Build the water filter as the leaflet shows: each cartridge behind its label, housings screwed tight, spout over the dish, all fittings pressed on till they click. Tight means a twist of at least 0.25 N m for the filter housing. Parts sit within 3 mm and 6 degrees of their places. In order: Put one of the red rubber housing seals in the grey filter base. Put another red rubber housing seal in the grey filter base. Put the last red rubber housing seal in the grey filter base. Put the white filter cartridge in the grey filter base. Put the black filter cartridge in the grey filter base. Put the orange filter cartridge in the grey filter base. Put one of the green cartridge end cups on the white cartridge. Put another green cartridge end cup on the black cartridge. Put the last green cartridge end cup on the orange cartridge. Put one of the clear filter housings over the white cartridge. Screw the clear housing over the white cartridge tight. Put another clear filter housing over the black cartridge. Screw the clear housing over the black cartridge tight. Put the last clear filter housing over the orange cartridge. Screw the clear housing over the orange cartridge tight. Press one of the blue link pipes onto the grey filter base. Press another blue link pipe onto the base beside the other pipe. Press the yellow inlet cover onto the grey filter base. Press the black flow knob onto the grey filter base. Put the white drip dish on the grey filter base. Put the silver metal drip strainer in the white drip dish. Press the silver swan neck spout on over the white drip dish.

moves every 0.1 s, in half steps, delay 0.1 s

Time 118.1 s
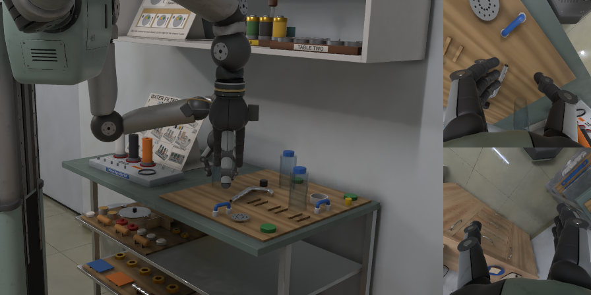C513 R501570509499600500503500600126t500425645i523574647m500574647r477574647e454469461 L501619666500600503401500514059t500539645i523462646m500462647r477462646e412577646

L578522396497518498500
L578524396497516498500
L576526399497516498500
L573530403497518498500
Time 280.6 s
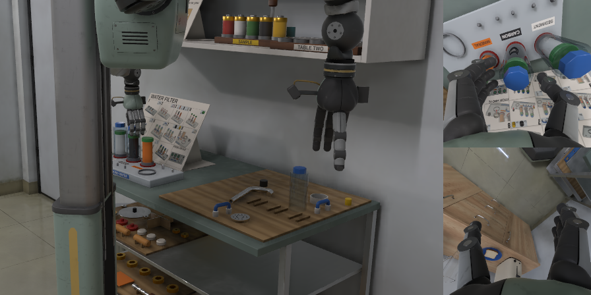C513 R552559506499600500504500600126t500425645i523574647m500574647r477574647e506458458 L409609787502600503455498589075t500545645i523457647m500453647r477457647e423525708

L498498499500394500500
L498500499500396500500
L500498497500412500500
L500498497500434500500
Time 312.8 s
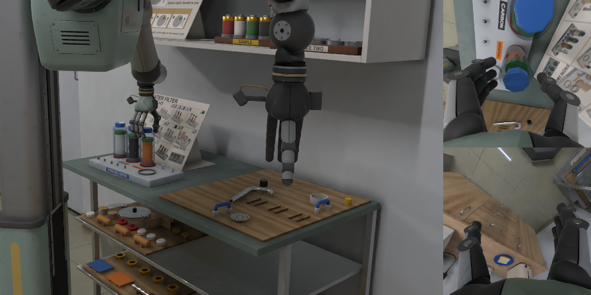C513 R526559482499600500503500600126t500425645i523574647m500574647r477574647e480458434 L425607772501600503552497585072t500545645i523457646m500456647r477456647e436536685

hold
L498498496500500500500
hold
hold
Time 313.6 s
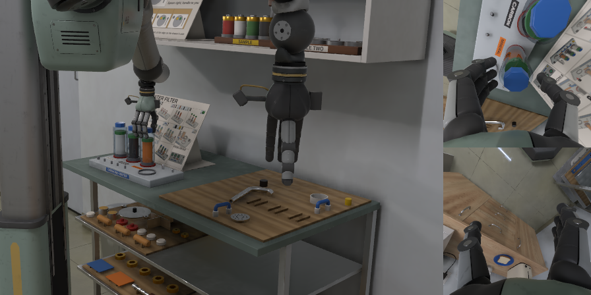C513 R526559482499600500503500600126t500425645i523574647m500574647r477574647e480458434 L425607772500600503540498592069t500544645i523458646m500457647r477457647e437534686

L498498499501526498500t500495500i500505500m500505500r500505500
L498498499501546498500t500495500i500504500m500499500r500504500
L498498499500574500500i500502500m500503500r500501500
L498498499500598500500t500489498i500505499m500507499r500505499
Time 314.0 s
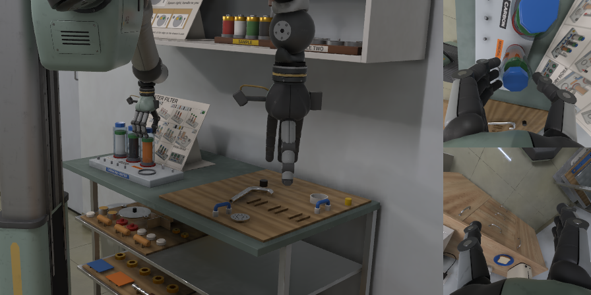C513 R526559482499600500503500600126t500425645i523574647m500574647r477574647e480458434 L425607772501600503557497582058t500537645i523465646m500460647r477465647e436536685

L498500499501608498500t500482495i500508498m500512498r500509498
L498498496501608498500t500482495i500509498m500512498
L498498496501610498500i500509499m500514498r500509499
L497498498501610498500t500487497i500506500m500513499r500507499
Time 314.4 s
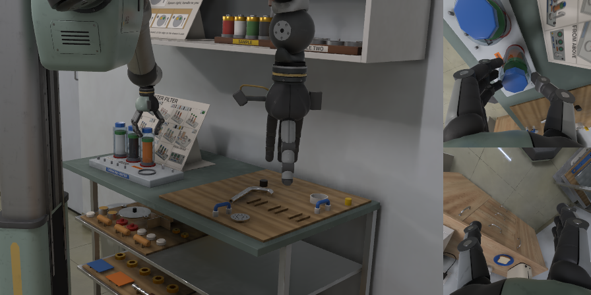C513 R526559482499600500503500600126t500425645i523574647m500574647r477574647e480458434 L426608771502600501598497519053t500532644i523469645m500461646r477468646e433539682

L497498498501608498500t500489498i500504500m500510499r500506499
L497498498501612498500t500491499i500503500m500509500r500504500
L496498499501610498500t500493499i500502500m500508500r500503500
L496498499501610498500t500493499i500501500m500507499r500502500e475484514
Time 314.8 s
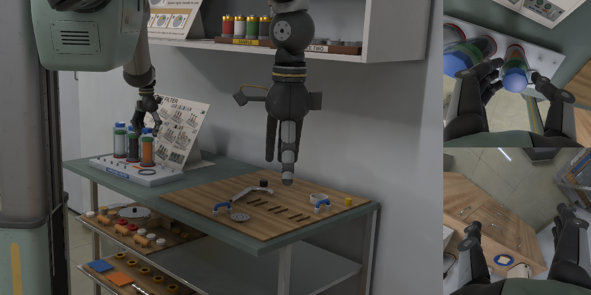C513 R526559482499600500503500600126t500425645i523574647m500574647r477574647e480458434 L426608771503600499580497440054t500533645i523469646m500462647r477469646e429539682

L496498499500610500500t500494499m500506499r500501500
L497498500498608499500t500494499i500499500m500505499
L497498500500610497500t500495499
L497498500500610497500
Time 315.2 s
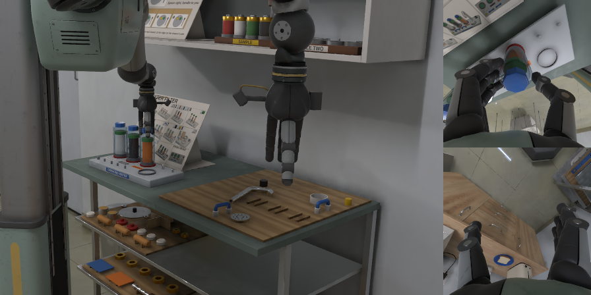C513 R526559482499600500503500600126t500425645i523574647m500574647r477574647e480458434 L425608771501600497510497401054t500535645i523469646m500462647r477469646e424535685

L496498502501608498500t500493499i500502500
L496498502501610498500t500492499
L499498502500610500500t500491499r500502500
L499498502500608500500
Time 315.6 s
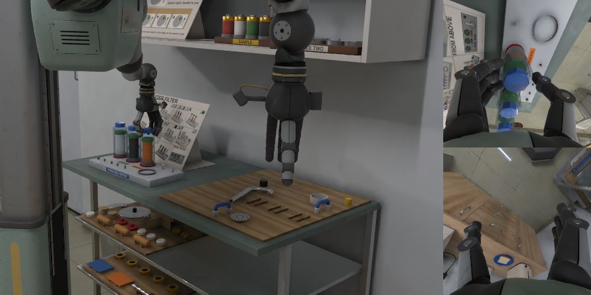C513 R526559482499600500503500600126t500425645i523574647m500574647r477574647e480458434 L424608771499600497432497427055t500535645i523469646m500463646r477469646e420529690

L498498503500608497500t500492499m500505500
L499498502500610497500t500493499i500501500r500501500
L500498503501610498500t500494499
L500498503500610500500t500495499i500501500m500504500
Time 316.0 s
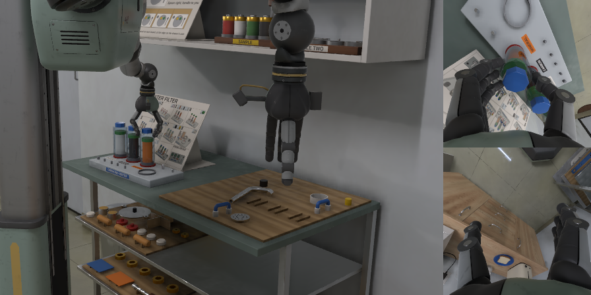C513 R526559482499600500503500600126t500425645i523574647m500574647r477574647e480458434 L424608771497600498400497500054t500534645i523469646m500462647r477469647e418520694

L500498503500610500500
L502498501501608498500t500496499e499490504
L502498501501610498500i500501500r500500499
L502498501501610498500
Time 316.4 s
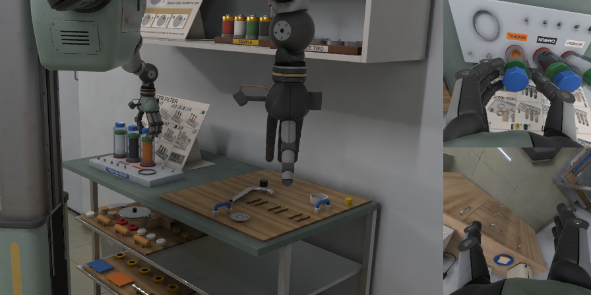C513 R526559482499600500503500600126t500425645i523574647m500574647r477574647e480458434 L424608772497600500432498574055t500535645i523469647m500462647r477469647e418516697

L502498501501608498500t500494500r500501500
L500498500501608498500t500493499i500502499m500506499r500502500
L501498498503610500500i500503499e500494503
L501498498503610500500e500496503
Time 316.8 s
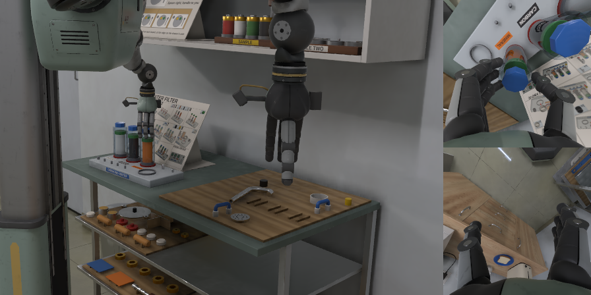C513 R526559482499600500503500600126t500425645i523574647m500574647r477574647e480458434 L424608772499600502508498600055t500534645i523468647m500461647r477469646e419512698

L500498497500612500500t500495499i500503500e505494504
L500498497500602500500e502498501
L498498499501564498500i500502500
L498496499501522498500t500496499m500506500r500502500
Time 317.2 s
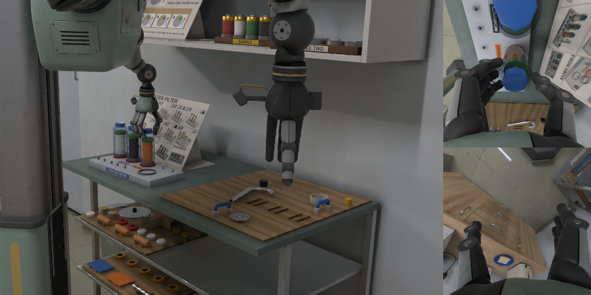C513 R526559482499600500503500600126t500425645i523574647m500574647r477574647e480458434 L425608772501600502578498562055t500534645i523468646m500461647r477469646e419512699

hold
hold
L498498499500498500500t500497500i500501500m500504500r500501500
L497498498500494500500t500499500m500501500
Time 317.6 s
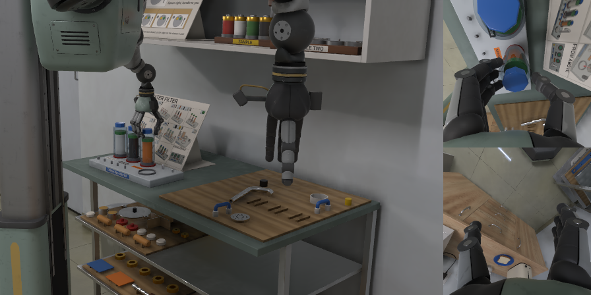C513 R526559482499600500503500600126t500425645i523574647m500574647r477574647e480458434 L425608772502600502584497554055t500534645i523468647m500461647r477469646e419512699

L497496498500492500500t500501500i500499500m500499500r500499500
L495496496500490500500
L497498498500476500500t500501500i500498500m500499500r500499500
L497498498500456500500t500501500i500498500m500499500r500499500e491514491
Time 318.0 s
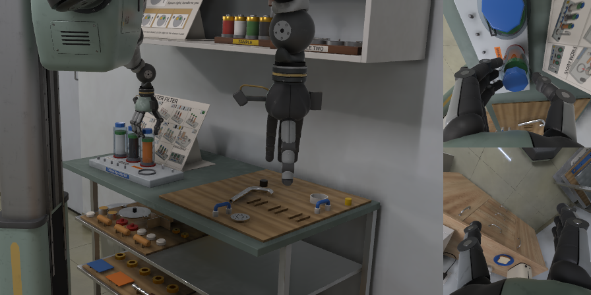C513 R526559482499600500503500600126t500425645i523574647m500574647r477574647e480458434 L425608772501600502581497559057t500535645i523468647m500460647r477468647e419512699

L498498496500428500500t500503500i500496500m500496500r500497500
L498498496500402500500t500508500i500492500m500493500r500491500
L497498498500394500500t500511500i500490500m500492500r500489500
L497498498500392500500t500508500
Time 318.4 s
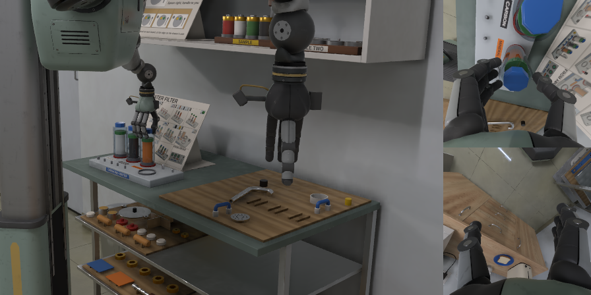C513 R526559482499600500503500600126t500425645i523574647m500574647r477574647e480458434 L425608772500600503541498591063t500538645i523464647m500457647r477464647e417515697

L498498499500392500500m500498500r500496500e501522488
L498500499500392500500m500501500
L498498499500392500500m500502499
L497498498499394502500m500503499e508524489
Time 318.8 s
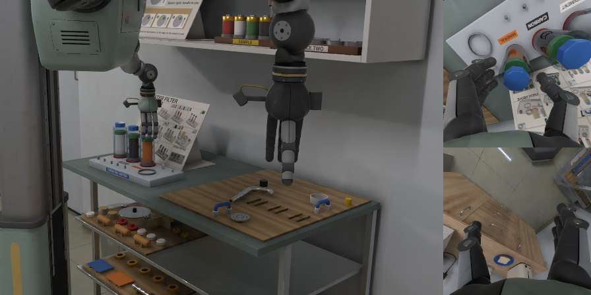C513 R526559482499600500503500600126t500425645i523574647m500574647r477574647e480458434 L425608772498600502461497592075t500545645i523457647m500452647r477456647e417519695

L500498497500392500500m500503500
L498498496500392500500m500502500
L497498498500394500500
L498498499500392500500
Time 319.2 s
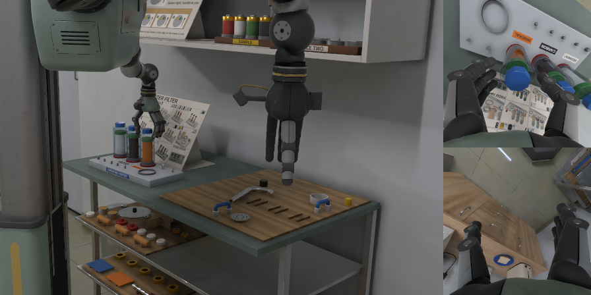C513 R526559482499600500503500600126t500425645i523574647m500574647r477574647e480458434 L425608771497600499406497535072t500546645i523456647m500455647r477456647e418525692

L498498499500394500500
L498498499500392500500
L498498496500394500500
L500498497499394502500
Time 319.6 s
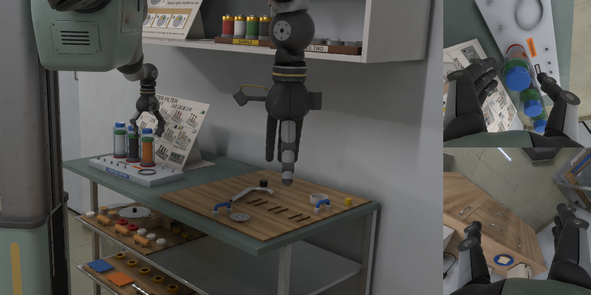C513 R526559482499600500503500600126t500425645i523574647m500574647r477574647e480458434 L425608771499600497410497456072t500546645i523456647m500456647r477456647e422531688

L498498499499394502500
L498498499502392501500
L497500498502394501500
L498498499500394500500
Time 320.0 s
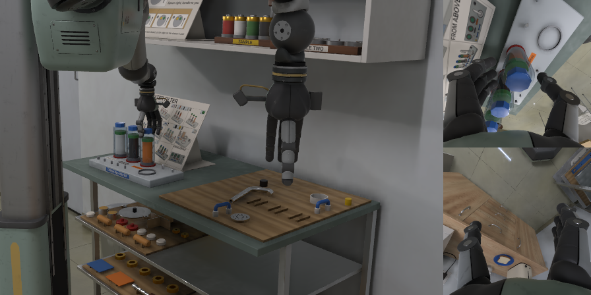C513 R526559482499600500503500600126t500425645i523574647m500574647r477574647e480458434 L425608771501600496471497404072t500546645i523456647m500456647r477456647e426536685

L498496499500394500500
L498496499499392502500
L497498498499394502500
L498498499502392501500
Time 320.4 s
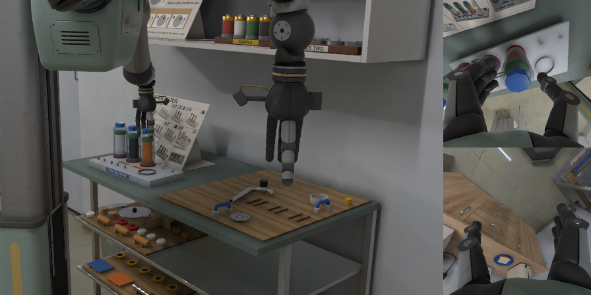C513 R526559482499600500503500600126t500425645i523574647m500574647r477574647e480458434 L425608771503600497550496413072t500546645i523456647m500456647r477457647e430538683

L498498499502394501500
L500498497499394502500
L500498497499392502500
L498498499500398500500
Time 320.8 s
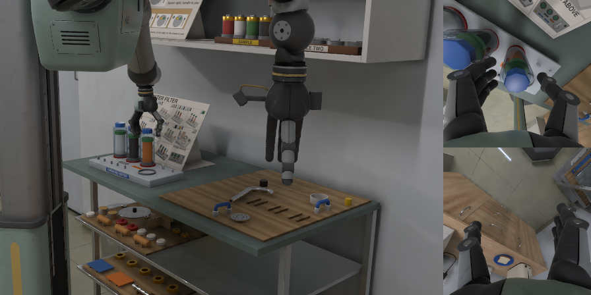C513 R526559482499600500503500600126t500425645i523574647m500574647r477574647e480458434 L425608771504600500597497478072t500546645i523457647m500456647r477457647e434537684

L497498498500414500500
L498498499499428502500
L498498499499438502500
L498498499500444500500
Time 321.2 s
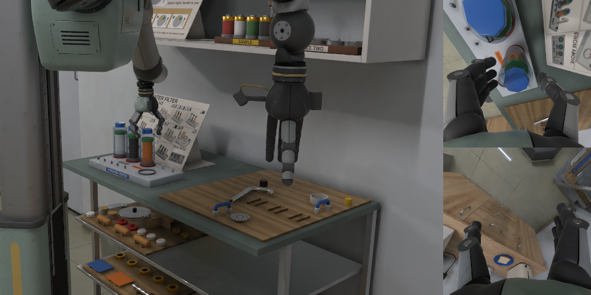C513 R526559482499600500503500600126t500425645i523574647m500574647r477574647e480458434 L425608771502600502590497544072t500546645i523456647m500456647r477457647e437534687

L497498498500466500500
L497498498500488500500
hold
hold
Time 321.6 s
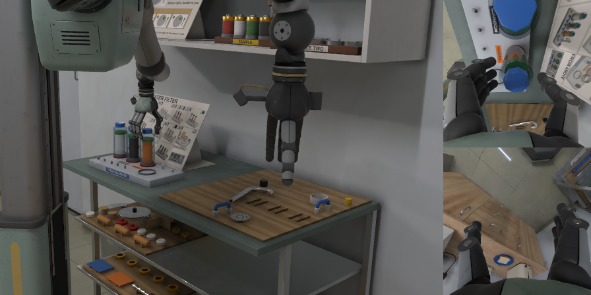C513 R526559482499600500503500600126t500425645i523574647m500574647r477574647e480458434 L425608771501600503574497567072t500546645i523456647m500456647r477457647e439531688

L500496497500504500500t500499500i500502500m500502500r500502500
L501496498500506500500t500495500i500505500m500505500r500505500
L501498498500508500500t500492500i500509500m500509500r500509500
L500498500500510500500t500489500i500511500m500511500r500511500
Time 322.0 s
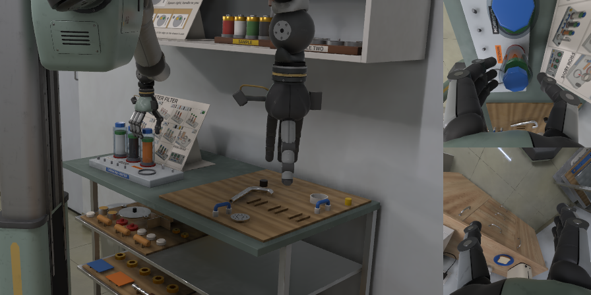C513 R526559482499600500503500600126t500425645i523574647m500574647r477574647e480458434 L425608771501600503576497565070t500545645i523458647m500457647r477458647e439531688

L498498499500524500500t500488500i500512500m500512500r500511500
L498498499500546500500t500490500i500505500m500499500r500505500
L498498499500574500500t500495500i500505500r500505500
L498498499501596498500t500496499i500502499m500504499r500502499
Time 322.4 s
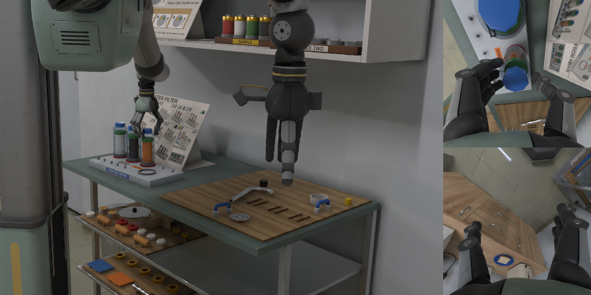C513 R526559482499600500503500600126t500425645i523574647m500574647r477574647e480458434 L425608771502600502587498549055t500535645i523469647m500462647r477469647e438533688

L500498497501608498500t500488497i500507499m500511499r500507499
L498498496500608500500t500480494i500511498m500516498r500511497
L497498498500608500500t500479494i500511498r500512498
L497498498501610498500t500478493i500512497m500516497r500513497
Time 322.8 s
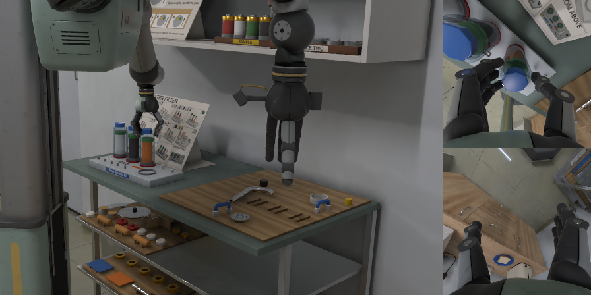C513 R526559482499600500503500600126t500425645i523574647m500574647r477574647e480458434 L426608771502600500597498475054t500533645i523470646m500462647r477469647e434537684

L497498498500610497500
L497498500500608497500
L497498500501608498500i500511498m500515498
L497498500501608498500
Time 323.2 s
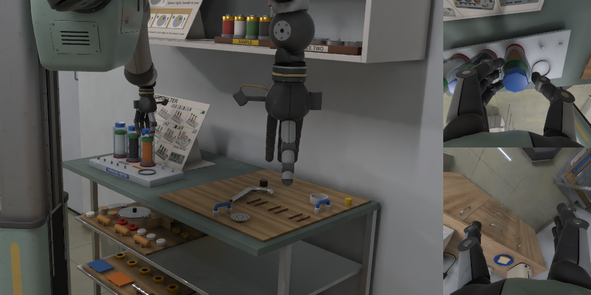C513 R526559482499600500503500600126t500425645i523574647m500574647r477574647e480458434 L425608771502600497546496411053t500533645i523471646m500463646r477470646e430538683

L497498500500608500500
L497498500500606500500e478484514
L497498500498610499500
L499498502500606497500
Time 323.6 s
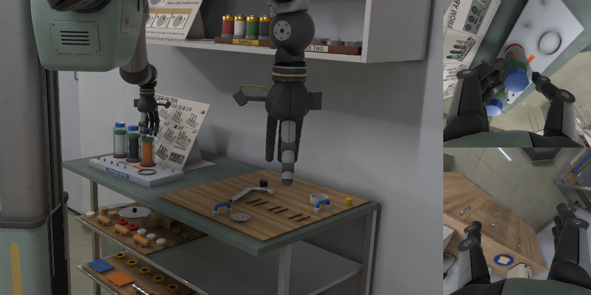C513 R526559482499600500503500600126t500425645i523574647m500574647r477574647e480458434 L425608771499600496466496406053t500534645i523471646m500463646r477471646e426537684

L499498502500608497500
L499498502500610500500
L499498502500608500500i500509498m500513498r500510498
L499498502498606499500
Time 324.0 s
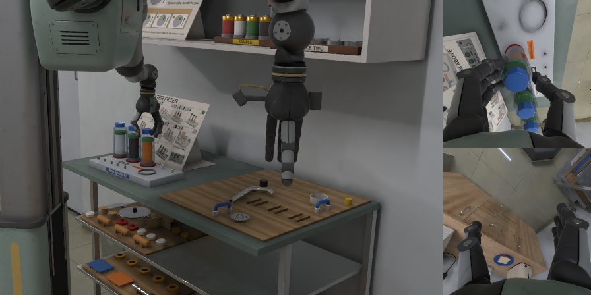C513 R526559482499600500503500600126t500425645i523574647m500574647r477574647e480458434 L424609771497600498408496461053t500534645i523472646m500464646r477471646e421532688

L500498503498608499500
L500498503500606500500
L502498501501592498500
L500498500501574498500
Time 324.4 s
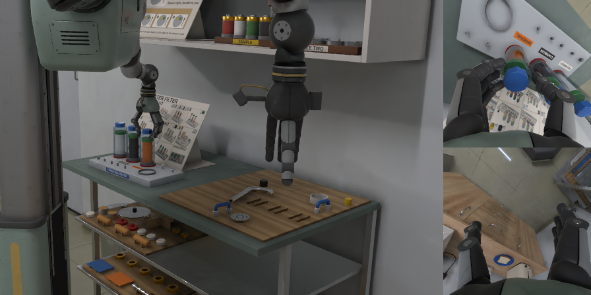C513 R526559482499600500503500600126t500425645i523574647m500574647r477574647e480458434 L424609771496600500409496540053t500534645i523471646m500464646r477471646e418524692

L500498500500558500500
L500498500500544500500
L500498500500532500500
L500496500500526500500
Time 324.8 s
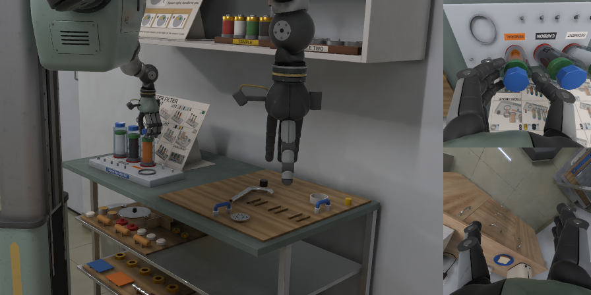C513 R526559482499600500503500600126t500425645i523574647m500574647r477574647e480458434 L424609771497600501437497578053t500534645i523471646m500463647r477471646e417520694

L500496500501522498500e500502500
L500498500501522498500
L500498500500522500500
L500498500502522501500
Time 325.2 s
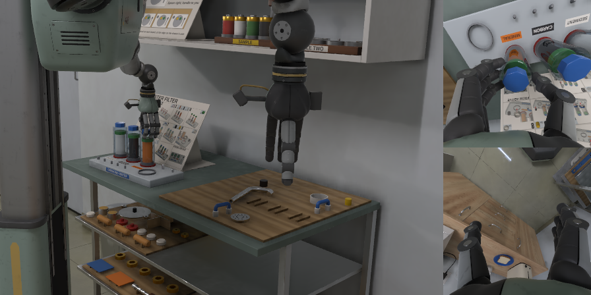C513 R526559482499600500503500600126t500425645i523574647m500574647r477574647e480458434 L424609772497600501453498588053t500534645i523471646m500463647r477471646e417520695

L500496500503520500500
L500498500501520498500
L500498500500522500500
L500498500500522500500
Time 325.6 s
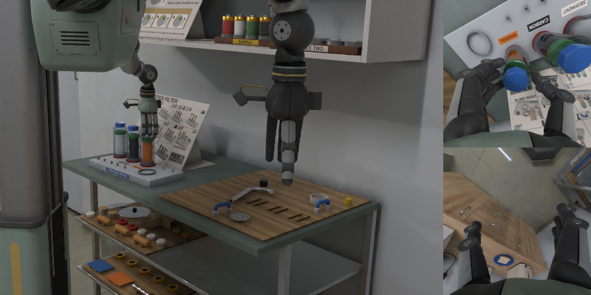C513 R526559482499600500503500600126t500425645i523574647m500574647r477574647e480458434 L424609772498600502466497594053t500534645i523471646m500463647r477471646e417519695

L500498500500522500500
L500496500500522500500
L500496500501522498500
L500498500503522500500
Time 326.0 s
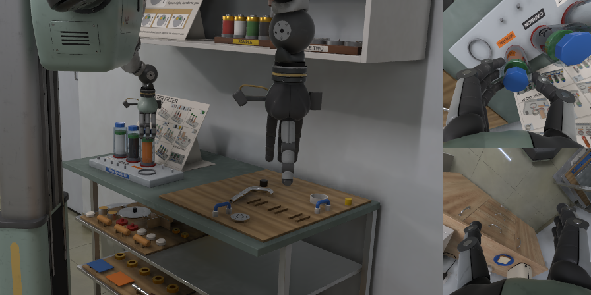C513 R526559482499600500503500600126t500425645i523574647m500574647r477574647e480458434 L424609772498600502485498599053t500534645i523471646m500463647r477471646e418517696

L500498500503522500500
L500498500500522500500
L500498500500522500500
L501498498500522500500
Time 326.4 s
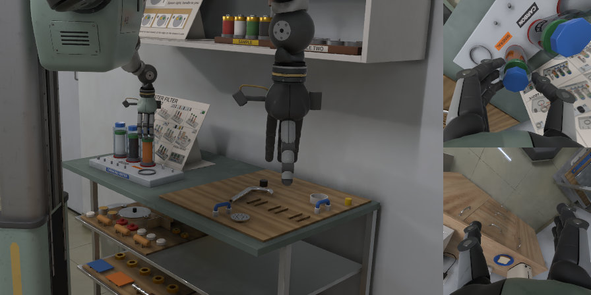C513 R526559482499600500503500600126t500425645i523574647m500574647r477574647e480458434 L424609772498600502502498600053t500534645i523471646m500463647r477471646e418516697

L501496498501522498500
L500496500501522498500
L500498500502522501500
L501496498502522501500
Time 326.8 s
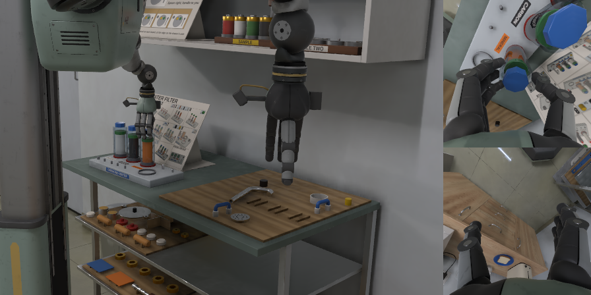C513 R526559482499600500503500600126t500425645i523574647m500574647r477574647e480458434 L424609772499600502519498598053t500533644i523471646m500463647r477471647e418515697

L501496498501522498500e497502498
L500498500501522498500
L500496500501522498500
L500496500500522500500
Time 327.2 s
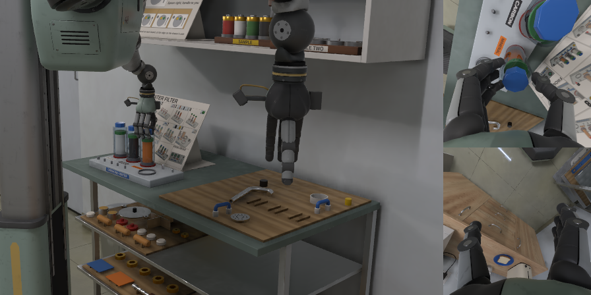C513 R526559482499600500503500600126t500425645i523574647m500574647r477574647e480458434 L425609772500600503535498593053t500533644i523470646m500463647r477471647e418515697

L500498500500524500500
L501496498501522498500
L498496499501518498500t500478494i500512497
L498496499503514500500
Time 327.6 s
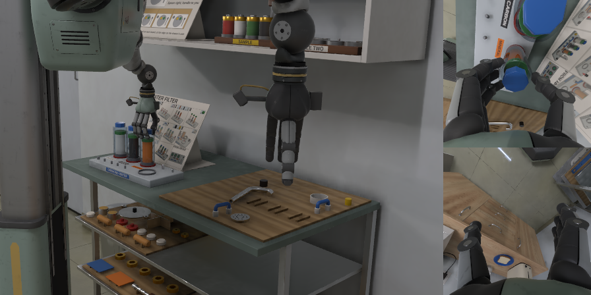C513 R526559482499600500503500600126t500425645i523574647m500574647r477574647e480458434 L425609772500600502550498587053t500533644i523470646m500462647r477471647e419513698

L498498499500498500500
hold
hold
hold
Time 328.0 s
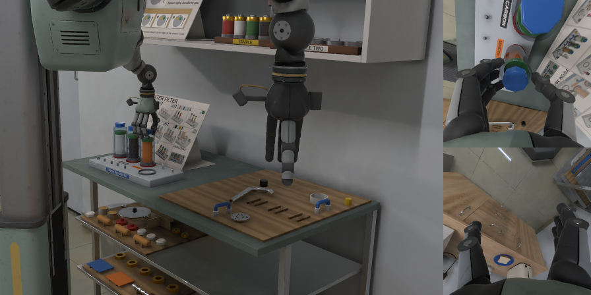C513 R526559482499600500503500600126t500425645i523574647m500574647r477574647e480458434 L425609772500600502551498586053t500533644i523470646m500462647r477471647e419513698

hold
Lt500481496i500511498m500513498r500509498
Lt500492498i500505499m500505499r500504499
Lt500501500i500499500m500499500r500499500
hold
Lt500501500i500499500r500499500
Lt500501500m500499500
Lt500502500i500498500m500498500r500498500
Lt500507500i500493500m500494500r500493500
L498498496t500510500i500488500m500491500r500486500
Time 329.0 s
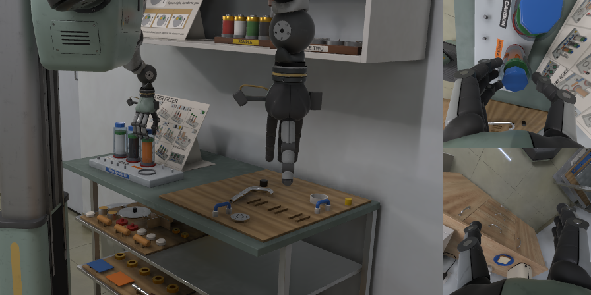C513 R526559482499600500503500600126t500425645i523574647m500574647r477574647e480458434 L425609772500600502551498586058t500535644i523467646m500460647r477468647e419513698

Lm500493500
Li500494500m500497500r500493500
hold
Lm500502500
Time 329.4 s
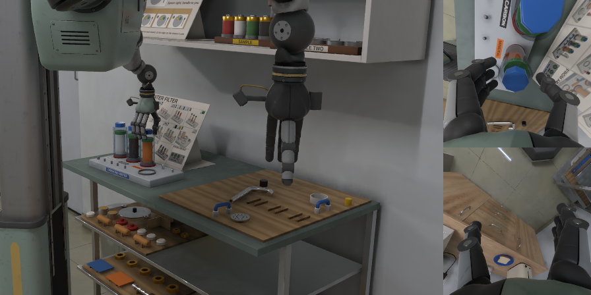C513 R526559482499600500503500600126t500425645i523574647m500574647r477574647e480458434 L425609772500600502551498586075t500545645i523456646m500452647r477456647e419513698

Lm500503500
Lm500503500
Lm500503500
hold
Lm500501500
hold
L498494499
L498490499
hold
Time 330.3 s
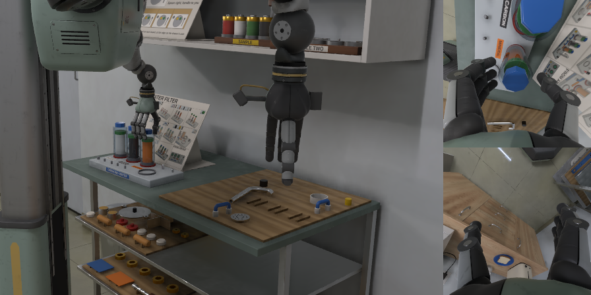C513 R526559482499600500503500600126t500425645i523574647m500574647r477574647e480458434 L425609772500600502551498586071t500545644i523456646m500456647r477456647e419513698

L497496498
hold
hold
L498472496t500497500i500503500m500502500r500502500
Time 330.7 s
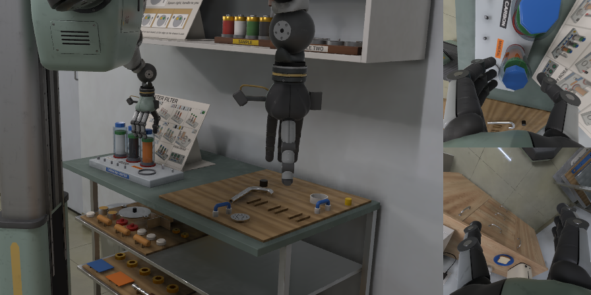C513 R526559482499600500503500600126t500425645i523574647m500574647r477574647e480458434 L425608772500600502551498586071t500545644i523456646m500456647r477456647e419513698

L498450499t500494500i500506500m500506500r500506500
L500452500503502502500t500490500i500509500m500509500r500509500
L507468497507504507500t500488500i500511500m500511500r500511500
L515482493513504512500t500488500i500512500m500512500r500512500
